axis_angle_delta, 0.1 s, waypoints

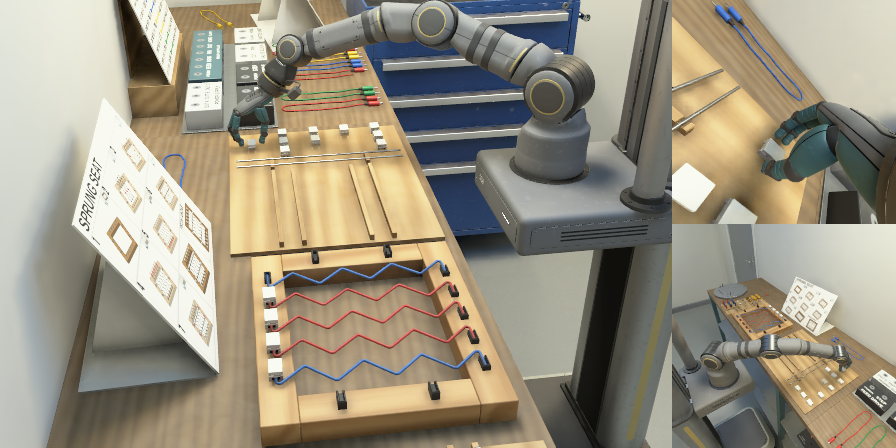R 625 -286 30, 0 0 -100, 100 0 0, 32, tips 13 17 105, 20 61 105, 6 61 105. Base. Camera 621 1302 743, -10 -86 -51, -99 12 -2

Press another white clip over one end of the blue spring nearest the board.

position: 0.0 0.0 -0.6; rotation: 0.00 -0.04 -1.00 0.6; gripper: 3.2; thumb: 0.0 0.0 0.0; index: 0.0 0.1 0.0; middle: 0.0 0.0 0.0
base: 0.0 0.0 0.0
